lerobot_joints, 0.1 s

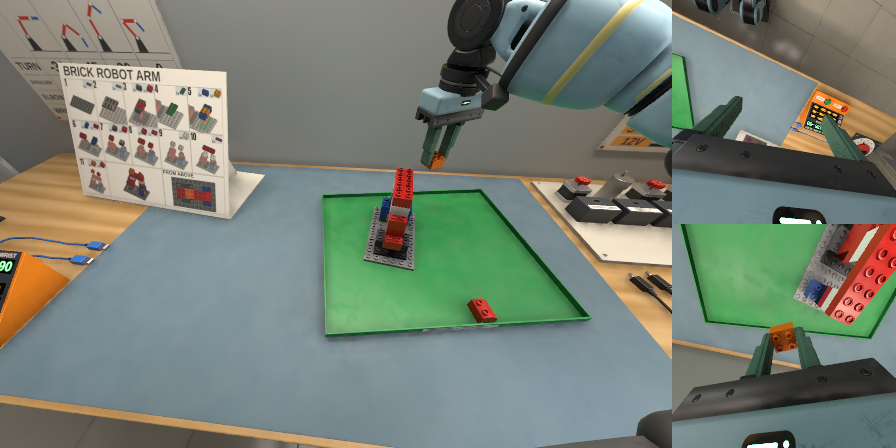R joints 142 31 -91 67 99 -101 19, 642 -246 141, 1 0 -100, -30 95 0, 31. L joints 49 136 20 110 -35 100 -151, 334 350 319, 0 0 -100, 0 100 0, 110. Torso joints 248. Base. Head -5 45. Camera 242 -7 367, 70 -6 -71, -9 -100 0
{"right_j1.pos": 142.0, "right_j2.pos": 31.4, "right_j3.pos": -90.6, "right_j4.pos": 66.8, "right_j5.pos": 98.9, "right_j6.pos": -101.3, "right_j7.pos": 18.6, "right_grip.pos": 28, "left_j1.pos": 49.5, "left_j2.pos": 135.8, "left_j3.pos": 20.1, "left_j4.pos": 109.9, "left_j5.pos": -34.8, "left_j6.pos": 100.3, "left_j7.pos": -151.4, "left_grip.pos": 100, "t1.pos": 247.7, "forward.pos": 0.0, "left.pos": 0.0, "turn_left.pos": 0.0, "pan.pos": -5.2, "tilt.pos": 45.2}

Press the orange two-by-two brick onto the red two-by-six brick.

{"right_j1.pos": 143.4, "right_j2.pos": 32.5, "right_j3.pos": -87.0, "right_j4.pos": 76.4, "right_j5.pos": 101.1, "right_j6.pos": -104.6, "right_j7.pos": 8.9, "right_grip.pos": 1, "left_j1.pos": 49.4, "left_j2.pos": 135.8, "left_j3.pos": 20.2, "left_j4.pos": 109.9, "left_j5.pos": -34.8, "left_j6.pos": 100.3, "left_j7.pos": -151.4, "left_grip.pos": 100, "t1.pos": 247.7, "forward.pos": 0.1, "left.pos": 0.1, "turn_left.pos": 0.0, "pan.pos": -5.2, "tilt.pos": 45.2}
